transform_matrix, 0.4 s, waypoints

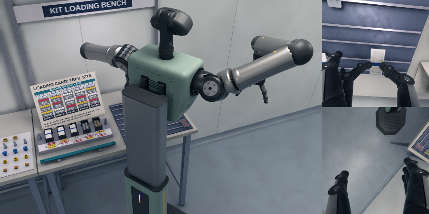R 411 -313 399, 0 0 -100, 0 100 0, 126, tips 0 -75 145, 23 74 147, 0 74 147, -23 74 147. L 364 471 88, 0 0 -100, -83 56 0, 16, tips 0 19 144, 23 -82 143, 0 -15 145, -23 -81 143. Base. Camera -956 -644 1312, 67 44 -60, 56 -83 1
right matrix: -1.000 0.001 -0.002 0.411 0.001 1.000 0.000 -0.313 0.002 0.000 -1.000 0.399; gripper: 0.126; thumb: 0.000 -0.075 0.145; index: 0.023 0.074 0.147; middle: 0.000 0.074 0.147; ring: -0.023 0.074 0.147
left matrix: -0.562 -0.827 0.005 0.364 -0.827 0.562 0.003 0.471 -0.005 -0.002 -1.000 0.088; gripper: 0.016; thumb: 0.000 0.019 0.144; index: 0.023 -0.082 0.143; middle: 0.000 -0.015 0.145; ring: -0.023 -0.081 0.143
base: 0.000 0.000 0.000

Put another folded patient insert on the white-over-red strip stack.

right matrix: -1.000 0.001 0.000 0.411 0.001 1.000 0.000 -0.313 0.000 0.000 -1.000 0.399
left matrix: -0.562 -0.827 0.002 0.269 -0.827 0.562 -0.001 0.491 0.000 -0.002 -1.000 0.096; gripper: 0.001; thumb: 0.000 0.008 0.140; index: 0.023 -0.078 0.145; middle: 0.000 0.001 0.139; ring: -0.023 -0.078 0.145
